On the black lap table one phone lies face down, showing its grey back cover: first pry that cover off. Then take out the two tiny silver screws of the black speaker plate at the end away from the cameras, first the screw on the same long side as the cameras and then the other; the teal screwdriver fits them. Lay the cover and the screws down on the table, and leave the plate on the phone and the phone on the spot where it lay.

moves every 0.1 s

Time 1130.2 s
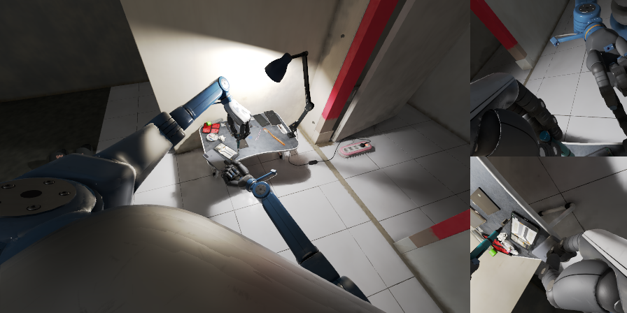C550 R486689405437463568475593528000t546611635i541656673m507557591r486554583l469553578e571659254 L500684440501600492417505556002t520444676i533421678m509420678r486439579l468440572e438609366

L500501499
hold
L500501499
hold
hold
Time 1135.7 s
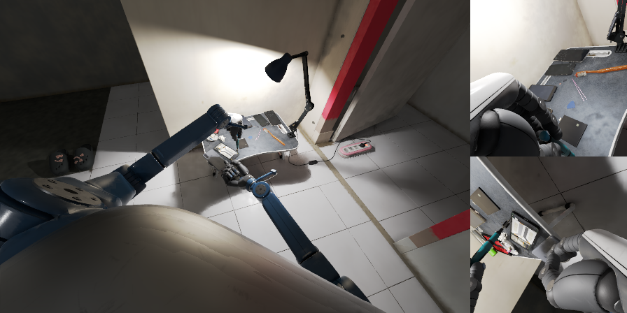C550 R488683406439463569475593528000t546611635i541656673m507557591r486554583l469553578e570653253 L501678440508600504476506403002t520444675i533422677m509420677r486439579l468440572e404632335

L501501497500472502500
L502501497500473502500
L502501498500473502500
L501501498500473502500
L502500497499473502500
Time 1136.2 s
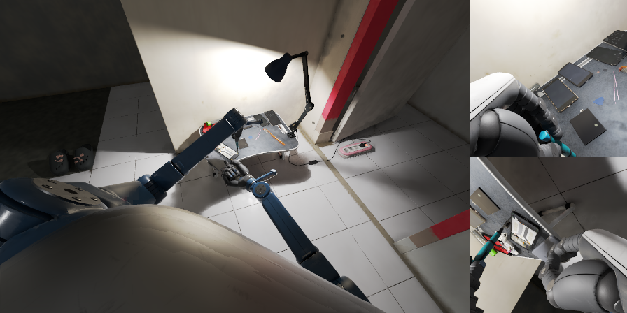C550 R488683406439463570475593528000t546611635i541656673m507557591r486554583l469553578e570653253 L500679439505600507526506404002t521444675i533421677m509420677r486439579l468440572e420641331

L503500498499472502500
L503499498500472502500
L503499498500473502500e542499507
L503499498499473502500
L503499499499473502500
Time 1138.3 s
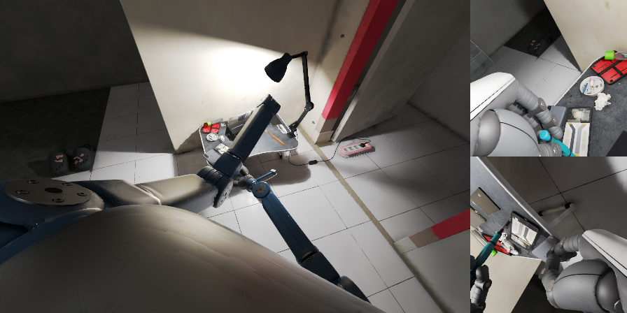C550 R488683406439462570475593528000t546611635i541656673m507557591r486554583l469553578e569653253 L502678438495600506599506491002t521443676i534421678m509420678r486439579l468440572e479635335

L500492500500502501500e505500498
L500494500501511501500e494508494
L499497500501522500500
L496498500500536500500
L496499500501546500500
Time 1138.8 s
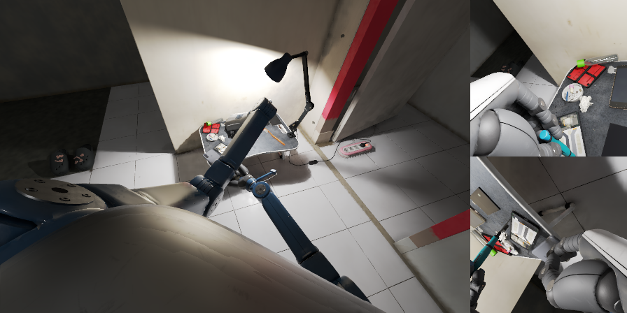C550 R488683406439463570475593528000t546611635i541656673m507557591r486554583l469553578e570653253 L501676438496600506588506452002t521443676i534421678m509420678r486439579l468440572e471642330

L496499500501551500500e432525480
L497499500501552499500e427517485
L497498501501552498500
L498498501501552498500
L499497501501550497500e431490502
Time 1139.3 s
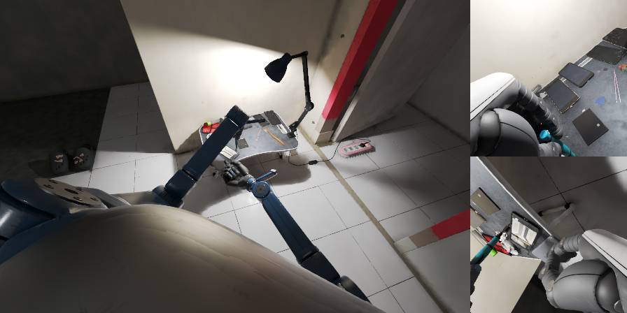C550 R488683406439463570475593528000t546611635i541656673m507557591r486554583l469553578e570653253 L501677439501600506511505401002t521443676i534421678m509420677r486439579l468440572e435648324

L499498501501547497500
L499497501501543497500
L500497502500541496500
L500497502500540496500
L500497502500537497500
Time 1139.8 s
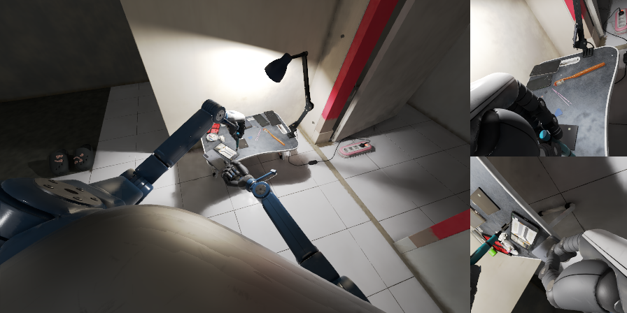C550 R486689405437463568475593528000t546611635i541656673m507557591r486554583l469553578e571659254 L499683440505600502438504422002t521443676i534421678m509420677r486439579l468440572e409642331

L500497503499536497500
L501497503499536497500
L501497502499536498500e505474529
L502497501499536498500e510470533
L501497502499536498500
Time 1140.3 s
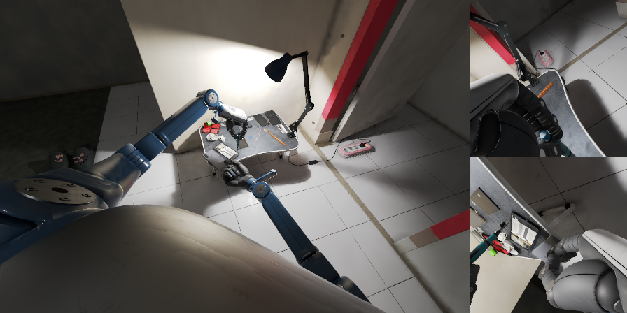C550 R487687406438463569475593528000t546611635i541656673m507557591r486554583l469553578e570657253 L501681440505600497402504479002t521443676i534421678m509420677r486439579l468440572e408626348

L501497502499538499500
L504497500499539499500
L504496500499537500500e550469534
L503497500499535501500e552465532
L502496500499528501500
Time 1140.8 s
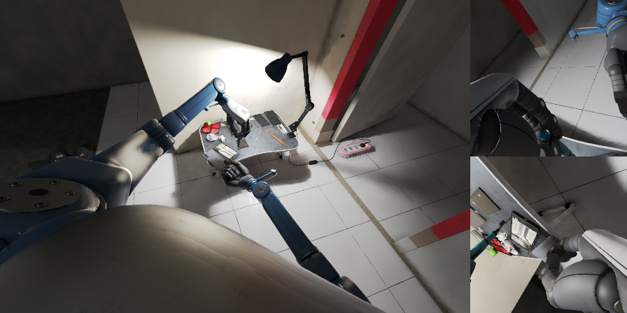C550 R487687406438462569475593528000t546611635i541656673m507557591r486554583l469553578e570657253 L502681441503600493411506545002t521443676i534421678m509420677r486439579l468440572e429612363

L502497499499520501500
L501498499500511501500
L500498499
L500499499
L500500499499500501500
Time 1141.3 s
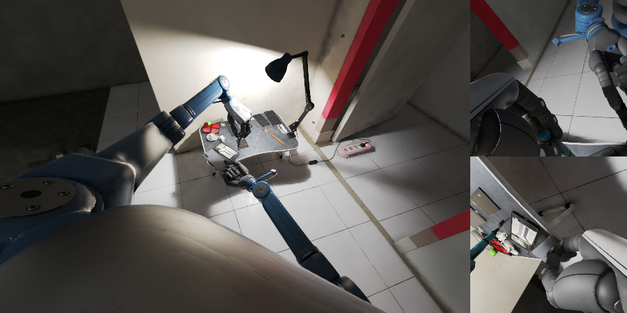C550 R487687406438463569475593528000t546611635i541656673m507557591r486554583l469553578e570657253 L503681441502600492418506557002t521443676i534421678m509420677r486439579l468440572e438607367

L500500498
hold
L499499499
hold
hold
L501498499
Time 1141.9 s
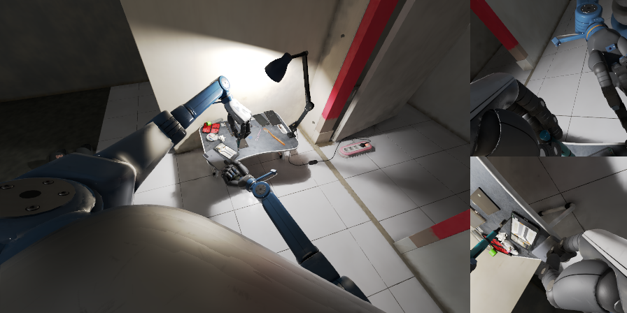C550 R487687406438463569475593528000t546611635i541656673m507557591r486554583l469553578e570657253 L502682441501600492418506557002t521443676i534421678m509420677r486439579l468440572e439607367

hold
hold
hold
L499499499
L498499498500500499500
L497499498500500498500
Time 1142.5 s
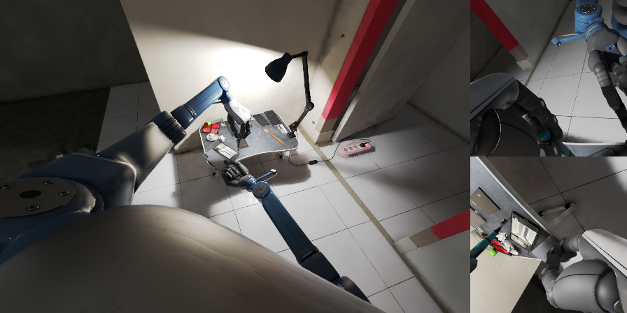C550 R487687406438463569475593528000t546611635i541656673m507557591r486554583l469553578e570657253 L502682440502600492418507557002t521443676i534421678m509420677r486439579l468440572e439607367

L496499498499500497500
L497499498499500497500
L498499499
hold
L500498499500500500500
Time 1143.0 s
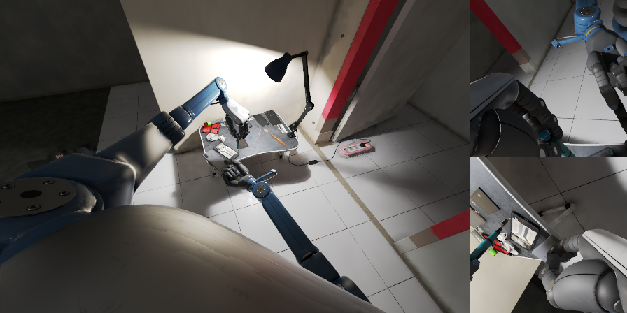C550 R487687406438463569475593528000t546611635i541656673m507557591r486554583l469553578e570657253 L501683440506599491419510557002t521443676i534421678m509420677r486439579l468440572e438607367

L500498498
hold
hold
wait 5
L501499499
L501500499
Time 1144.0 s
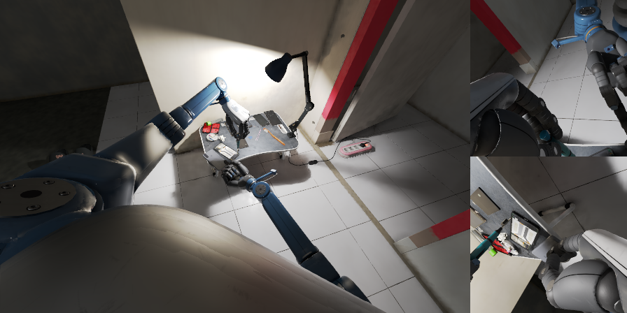C550 R487687406438463569475593528000t546611635i541656673m507557591r486554583l469553578e570657253 L501683440506599490419510557002t521443676i534421678m509420677r486439579l468440572e438607367

L500500499
L499501499
hold
L500501498
Lt501488496i498507497
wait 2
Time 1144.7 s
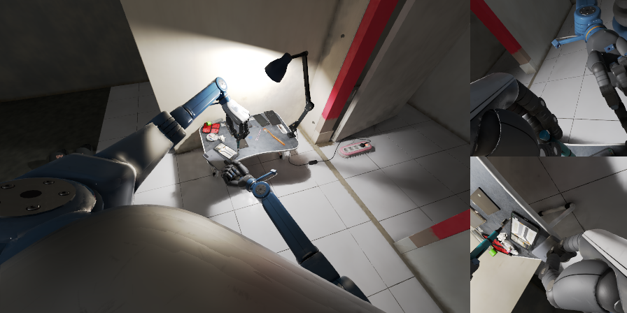C550 R487687406438463569475593528000t546611635i541656673m507557591r486554583l469553578e570657253 L501683441506599490419510557001t521443676i534421677m509420677r486439579l468440572e439607367

L499501498500494500500
L498501498500488500500
L497501498500481500500
L498502497500475500500
L497502497500473499500
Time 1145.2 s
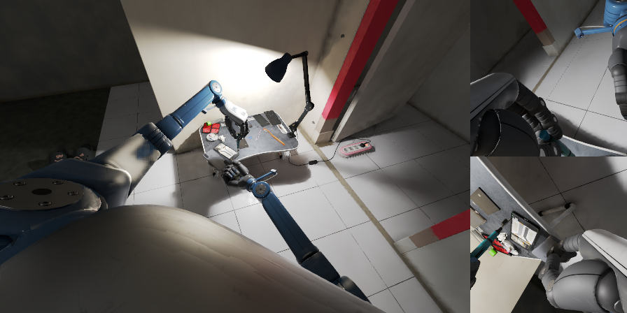C550 R487687406438463569475593528000t546611635i541656673m507557591r486554583l469553578e570657253 L501683440507599493405509529001t521443676i534421677m509420677r486439579l468440572e426615361

L497501496500472499500
L498502496501472499500
L499502496501473499500e464514476
L498502496500473499500e468511477
L498502496500473499500
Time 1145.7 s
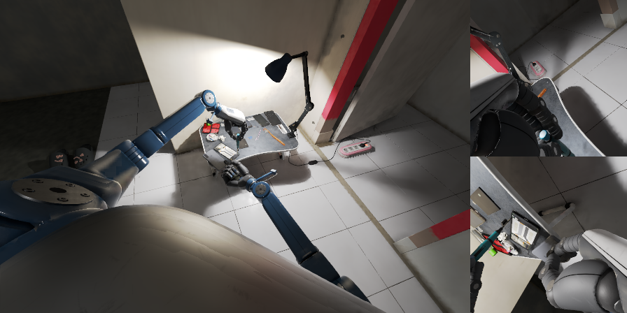C550 R486688405437463568475593528000t546611635i541656673m507557591r486554583l469553578e571659254 L498684440510600497403509477001t521443676i534421677m509420677r486439579l468440572e406624348

L499502496501473499500
L500502495501473499500
L500502495501473499500
L501502495501473500500
L501502496500473500500
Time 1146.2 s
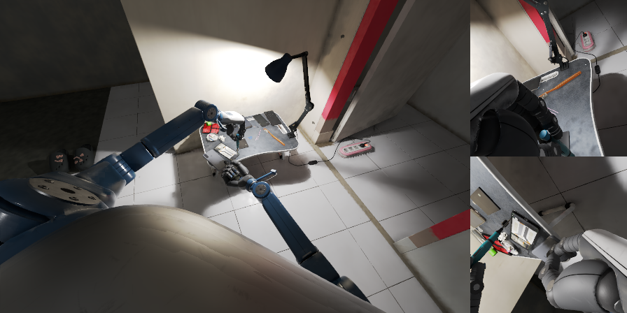C549 R492684408437462568475593528000t546611635i541656673m507557591r486554583l469553578e579654258 L504680442510599503427510432001t521443676i534421677m509420677r486439579l468440572e403625340

L501502496500473500500
L501502496501473501500
L502502496501473501500
L502502497500473501500
L501501498500473501500
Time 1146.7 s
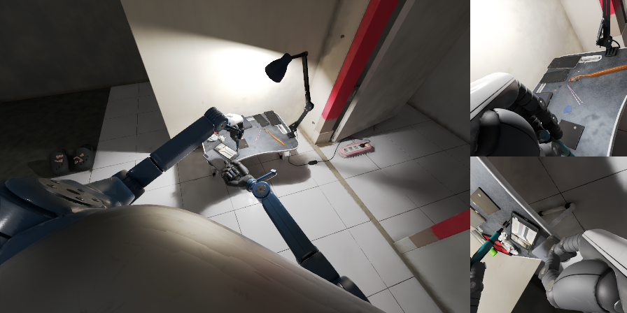C549 R492684408437463568475593528000t546611635i541656673m507557591r486554583l469553578e579654258 L504680441509599508469510405001t521443676i534421677m509420677r486439579l468440572e409636331

L502501498500472502500
L502501498500472502500
L503501497500473502500
L503501498500473502500
L503501499500473502500
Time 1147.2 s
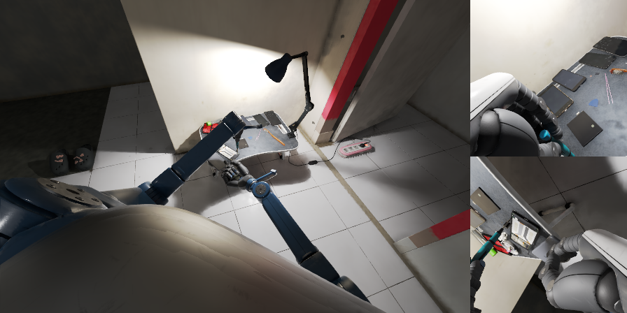C549 R492684408437462568475593528000t546611635i541656673m507557591r486554583l469553578e578654258 L505680441504599511519510402001t521443676i534421677m509420677r486439579l468440572e428646326

L503501499499473502500
L502501499499472502500
L503501499500472502500e544500507
L503501499500472502500
L503501499499473502500
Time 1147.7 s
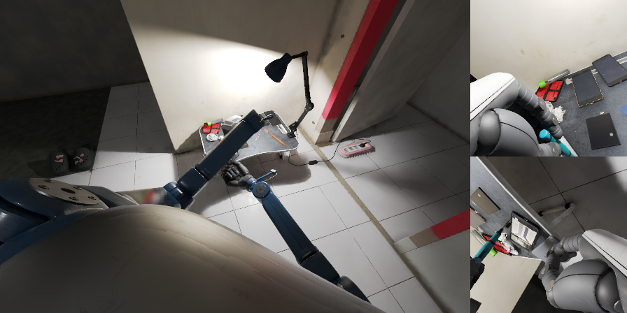C549 R492684408437463568475593528000t546611635i541656673m507557591r486554583l469553578e578654258 L505680441498599511565510424001t521443676i534421677m509419677r486439579l468440572e450648328

L503501499499473502500
L503501500499472502500
L502501500499472501500
L502501500499473501500t502487496i498507498
L503501500499473501500
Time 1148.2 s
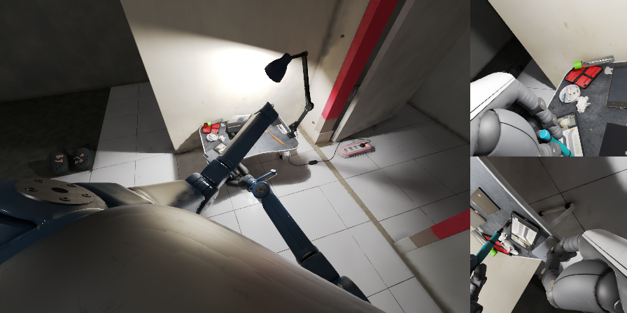C549 R492684408437462568475593528000t546611635i541656673m507557591r486554583l469553578e578654258 L506680441493599508593510465001t521443676i534421678m509419677r486439579l468440572e472643333

L503501500499473501500e535476518
L502501499499478502500
L501501499499484502500e527483507
hold
L501501499500497500500
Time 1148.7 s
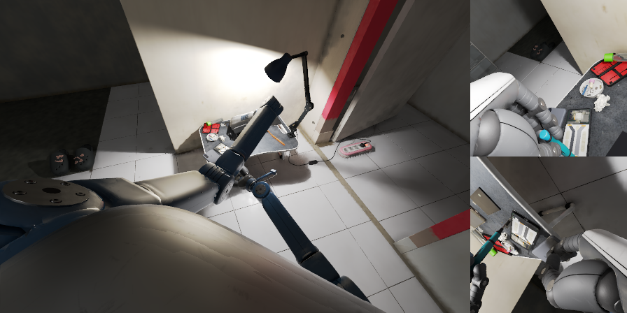C549 R488683406439462570475593528000t546611635i541656673m507557591r486554583l469553578e569653253 L503678439490599505599511490001t521443676i534421678m509419677r486439579l468440572e480633337

L499501499
hold
hold
L500499499e505499499
L500496499e507499498
L500494499e507498498
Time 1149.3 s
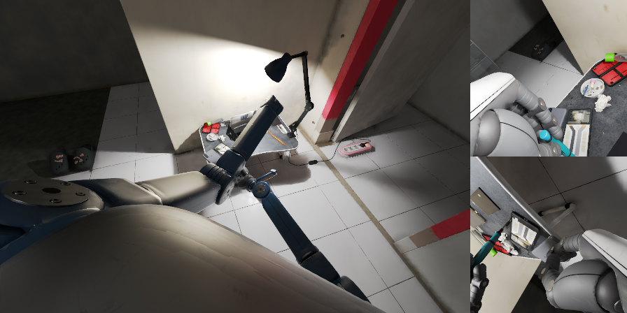C550 R488683406439463570475593528000t546611635i541656673m507557591r486554583l469553578e570653253 L503678438490599505599510491002t521443676i534421678m509419677r486439579l468440572e482633336

L500492499500502501500e504500498
L500493499500511500500e493509492
L499497499501522500500
L496499498501535500500
L497500497501546500500
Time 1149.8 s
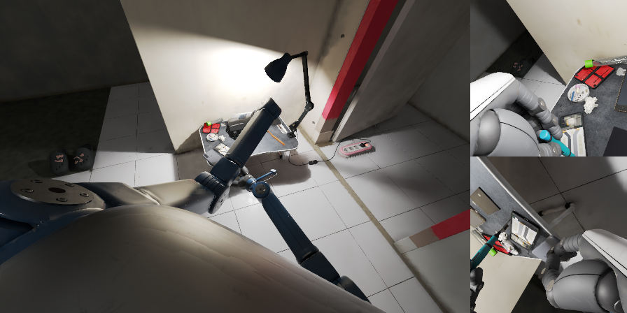C550 R488683406439463570475593528000t546611635i541656673m507557591r486554583l469553578e570653253 L503676439492599507591510461002t521443676i534421678m509419677r486439579l468440572e473641330

L496499497501552500500e429530476
L496498497501553500500e422521482
L496498498501552499500e421511487
L497499499501551498500e422501493
L497498499501549497500
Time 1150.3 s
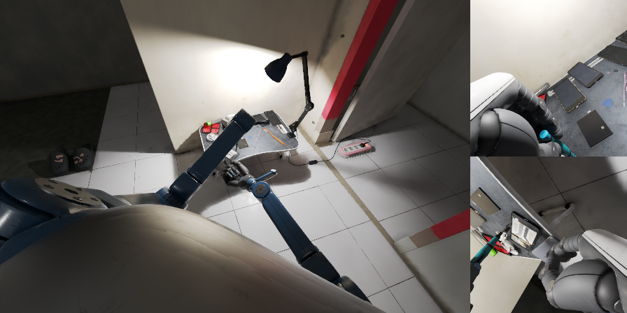C550 R488683406439463570475593528000t546611635i541656673m507557591r486554583l469553578e570653253 L502677438499599510520510403002t521443676i534421678m509419677r486439579l468440572e434649323

L497498500500546497500
L498497500500542496500
L498497501500539496500
L498498501500537497500
L498497502500535497500
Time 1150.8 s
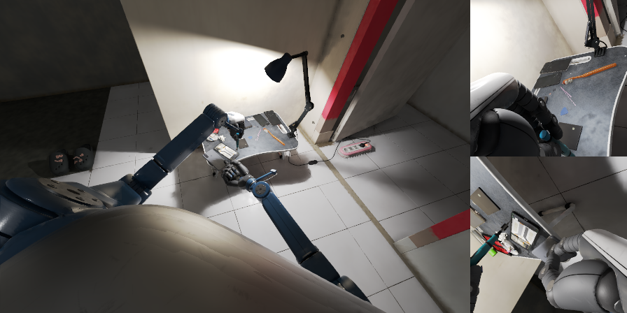C550 R487687406438463569475593528000t546611635i541656673m507557591r486554583l469553578e570657253 L500681438506600507446509416002t521443676i534421678m509419677r486439579l468440572e406641330

L498497502499534497500
L498497503499533497500
L498497503499533497500
L500497502499533498500e510477527
L500497503499533498500e517476530
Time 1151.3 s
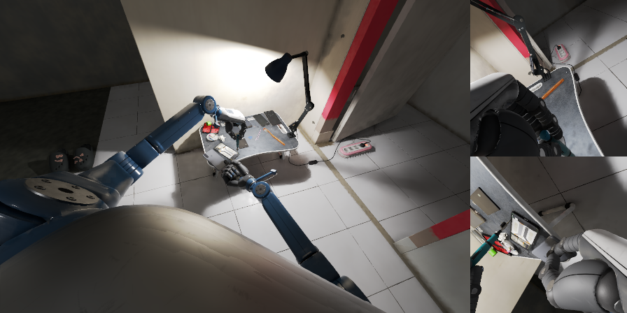C550 R487687406438463569475593528000t546611635i541656673m507557591r486554583l469553578e570657253 L500681439509600500407509464002t521443676i534421678m509419677r486439579l468440572e402627343

L500497504499534499500
L501497503499537499500
L503497502499539499500
L503497502499537500500
L503496502499534501500
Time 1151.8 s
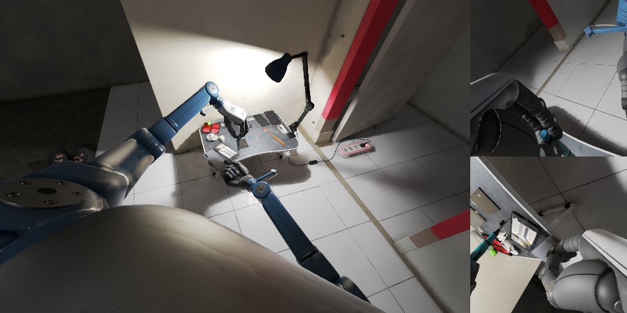C550 R486689405437462568475593528000t546611635i541656673m507557591r486554583l469553578e571659254 L499683440509599494405511529002t521443676i534421678m509419677r486439579l468440572e422617358

L502496501499527501500
L502497500499518502500
L501499499500509502500
hold
L500499499
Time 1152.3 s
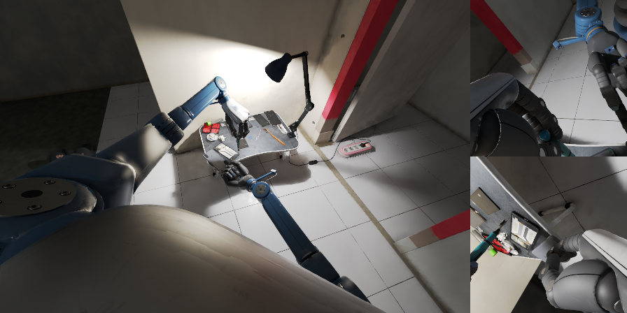C550 R486689405437462568475593528000t546611635i541656673m507557591r486554583l469553578e571659254 L499683440507599491418510556002t521443676i534421678m509419677r486439579l468440572e437609366

L501499499500500501500
hold
L500499499
L499499499
hold
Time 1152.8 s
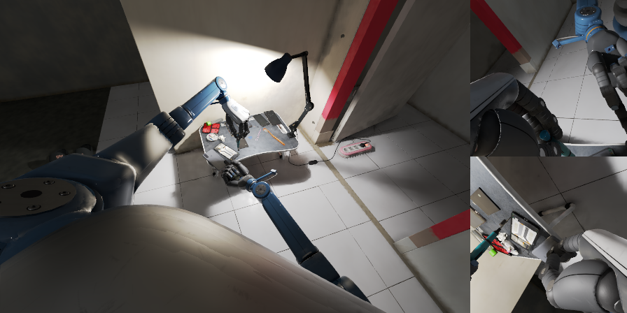C550 R486689405437463568475593528000t546611635i541656673m507557591r486554583l469553578e571659254 L499683440506599491417510556002t521443676i534421678m509419677r486439579l468440572e437609366

L500499498
hold
hold
L500498499
hold
hold
L500498499
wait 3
L500498498
L500499498
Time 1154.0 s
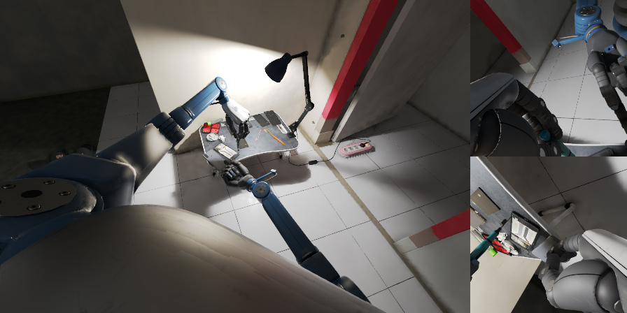C550 R486689405437463568475593528000t546611635i541656673m507557591r486554583l469553578e571659254 L499684440506599491417510556002t521443676i534421678m509419677r486439579l468440572e437609366

hold
hold
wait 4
L500498498
hold
L499499499
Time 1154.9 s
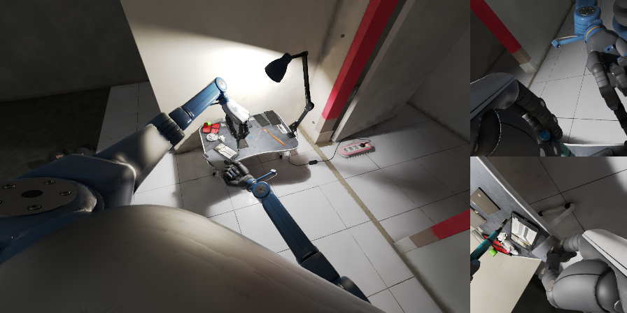C550 R486689405437463568475593528000t546611635i541656673m507557591r486554583l469553578e571659254 L499684440506599491417510556002t521443676i534421678m509419677r486439579l468440572e437609365

L500499499
L500500499
hold
L500500498
hold
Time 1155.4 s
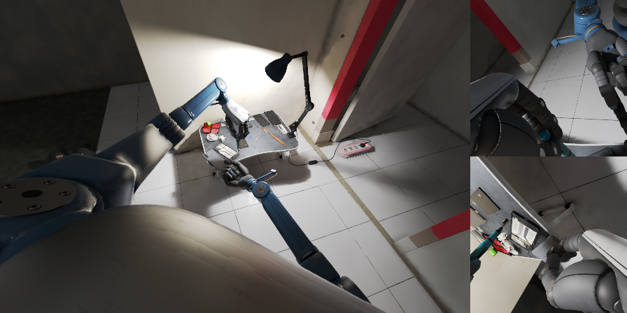C550 R486689405437463568475593528000t546611635i541656673m507557591r486554583l469553578e571659254 L499684440506599491417510556002t521443676i534421678m509419677r486439579l468440572e437609366

hold
hold
L499501499500495500500
L499501498500488500500
L498501497500481500500
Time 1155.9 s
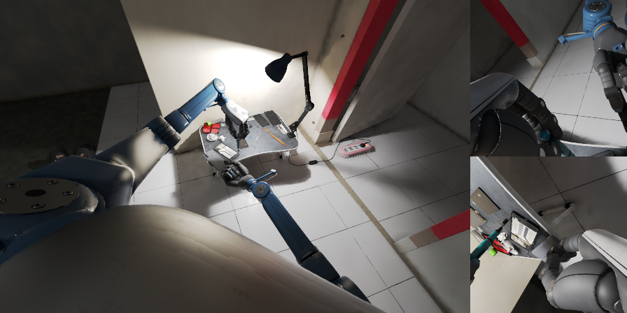C550 R486689405437463568475593528000t546611635i541656673m507557591r486554583l469553578e571659254 L499684440506599491412510546001t521443676i534421678m509419677r486439579l468440572e433612364

L497501497500475500500
L497501497500473499500e458522477
L498501496500473499500
L498501496500472499500
L498501496501472499500
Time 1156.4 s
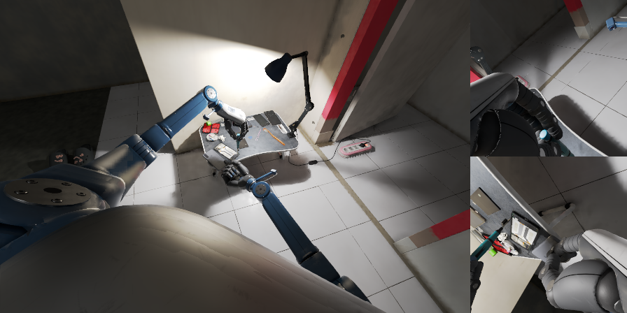C550 R487687406438463569475593528000t546611635i541656673m507557591r486554583l469553578e570657253 L500683440509599495400509499001t521443676i534421678m509419677r486439579l468440572e413621354

L498501496501473499500
L499502496501473499500
L499502496501472499500
L500502495501473499500
L500501495501473499500t503487496i498508497m500505498
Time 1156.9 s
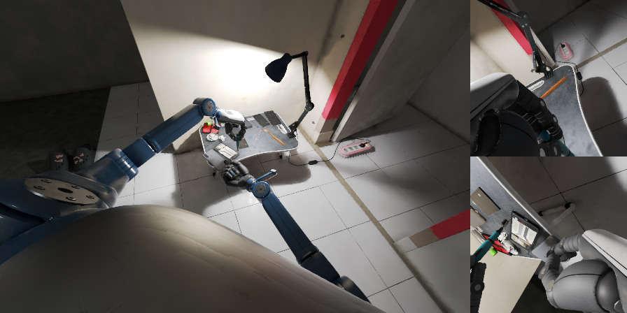C550 R488683406439463569475593528000t546611635i541656673m507557591r486554583l469553578e570653253 L501679439511599501413510451001t521443676i534421678m509419677r486439579l468440572e399622343

L501502496500473500500
L501501496500473500500
L502501496501473500500
L502502496501473501500
L502501497500473501500
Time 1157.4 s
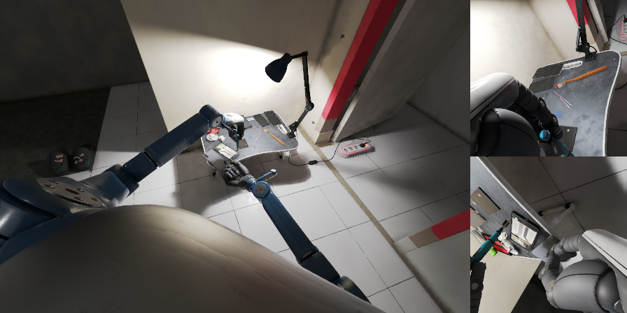C550 R488683406439463569475593528000t546611635i541656673m507557591r486554583l469553578e570653253 L501679438510599506448510415001t521443676i534421678m509419677r486439579l468440572e399630334

L502501497500473501500
L502501498500473502500
L502501498500473502500
L502501498500472502500
L502501498500472502500
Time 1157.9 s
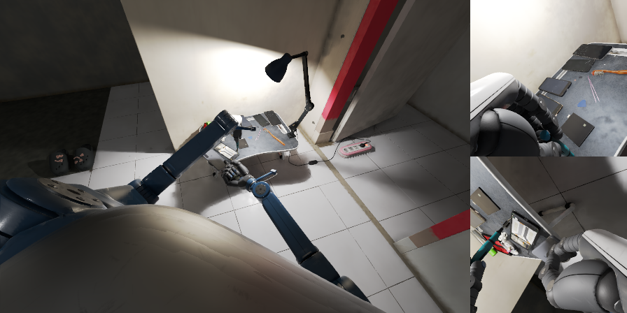C550 R488683406439462570475593528000t546611635i541656673m507557591r486554583l469553578e570653253 L502678438506599510497510401001t521443676i534421678m509419677r486439579l468440572e414642327

L503501499500473502500
L503501499500473502500
L503501499500473502500
L503501499500472502500
L503500499499472502500
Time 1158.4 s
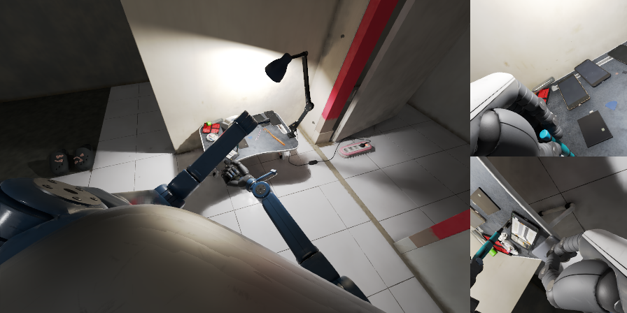C549 R488683406439462570475593528000t546611635i541656673m507557591r486554583l469553578e570653253 L502678438501599512545510411001t521443676i534421678m509419677r486439579l468440572e436648325

L503500499499473502500e544496509
L503501500499473502500
L502501500499472502500
L503501500499472502500
L503501500500472502500
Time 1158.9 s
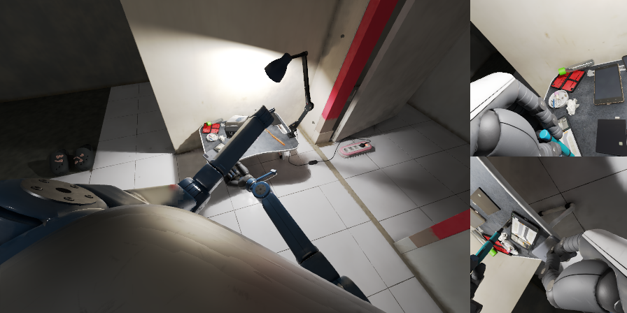C549 R488683406439462570475593528000t546611635i541656673m507557591r486554583l469553578e570653253 L503678439495599510583510445001t521443676i534421678m509419677r486439579l468440572e458645329

L503500500499473501500
L502500500499473501500e537478517
L502501501499473501500
L501500500499478501500
L501500499499484501500e526483508
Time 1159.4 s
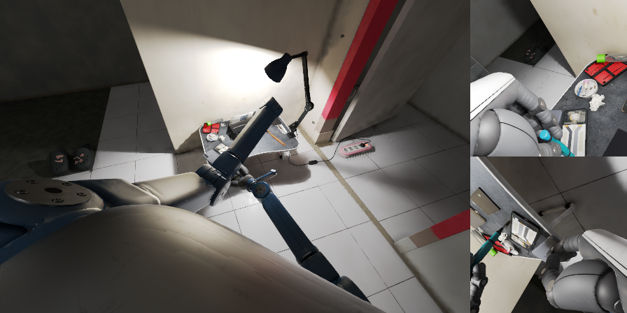C549 R492684408437463568475593528000t546611635i541656673m507557591r486554583l469553578e578654258 L506680441491599505599510489001t521443676i534421678m509419677r486439579l468440572e483636338

L500500499500491501500
hold
L500501499500500501500
hold
L500500499
L500498499
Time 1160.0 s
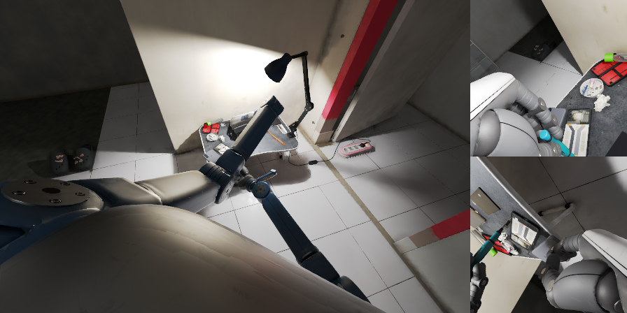C549 R492684408437463568475593528000t546611635i541656673m507557591r486554583l469553578e578654258 L507680441490599505599511494001t521443676i534421678m509419677r486439579l468440572e487634339

L500496499e506499498
L500493499e508499497
L500492499500502500500e506500497
L499494499500511500500
L499497498501522500500
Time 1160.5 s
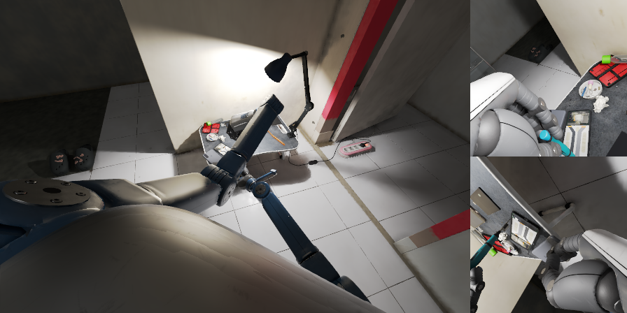C550 R488683406439462569475593528000t546611635i541656673m507557591r486554583l469553578e569653253 L504676439491599505598510484002t521443676i534421678m509419677r486439579l468440572e481634334

L497499497501535501500
L497499497501546500500
L496499497501551500500e429530476
L496498497501552499500e422521481
L496499497501552499500e420511487
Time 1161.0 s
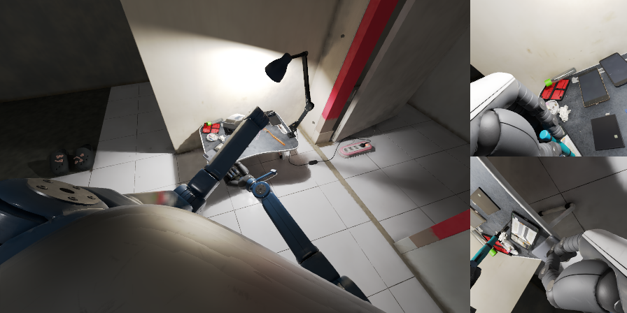C550 R488683406439463570475593528000t546611635i541656673m507557591r486554583l469553578e570653253 L502676438496599510555511417002t521443676i534421678m509419677r486439579l468440572e451649324

L496498498501552498500e421501492
L497498499501549497500e426492499
L497497500501545497500
L497498500500542497500
L497497500500539497500
